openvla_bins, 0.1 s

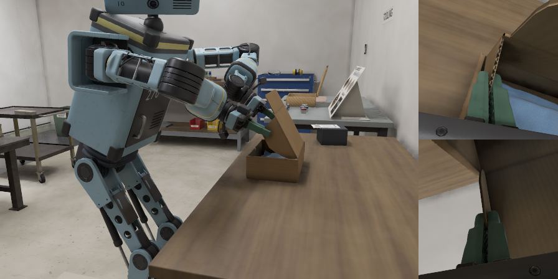R 180 -22 1068, 85 45 -27, 41 -25 88, 3. L 254 -71 1263, 79 60 -8, -23 17 -96, 3. Base. Camera 378, -1 -97 -23

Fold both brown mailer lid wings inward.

126 130 129 125 129 122 7 127 130 129 125 130 120 7 128 128 128
